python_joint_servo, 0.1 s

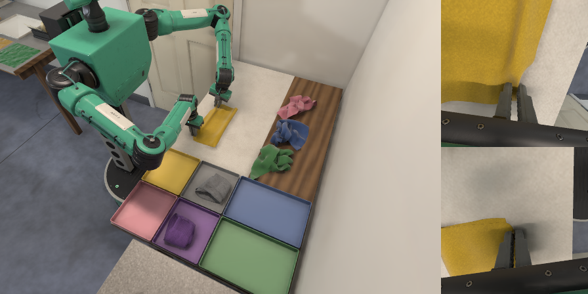R joints 78 13 -107 112 -113 77 14, 409 33 13, 7 0 -100, -100 0 -7, 4. L joints 77 57 -103 117 82 -77 -29, 427 270 17, -20 0 -98, -98 0 20, 9. Torso joints 621. Base. Camera 894 -696 1013, -26 56 -79, 91 42 0
right.servo_j([1.360, 0.229, -1.866, 1.952, -1.965, 1.349, 0.239])
right.gripper.move(0.004)
left.servo_j([1.336, 0.997, -1.802, 2.045, 1.430, -1.348, -0.507])
left.gripper.move(0.009)
torso.move(0.621)
base.move(0.000, 0.000, 0.000)

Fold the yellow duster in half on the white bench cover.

right.servo_j([1.356, 0.231, -1.869, 1.947, -1.974, 1.343, 0.237])
right.gripper.move(0.000)
left.servo_j([1.334, 0.991, -1.802, 2.033, 1.432, -1.345, -0.514])
left.gripper.move(0.004)
base.move(0.000, 0.000, -0.001)
